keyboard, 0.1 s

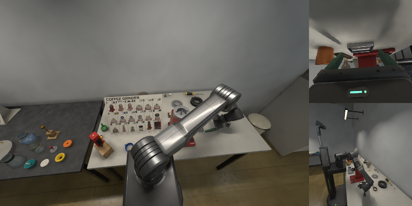R 404 771 490, -77 64 6, -8 0 -100, 110. Base. Camera 816, 0 73 69, 100 0 0

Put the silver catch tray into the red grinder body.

> a7 f5 s1 x6
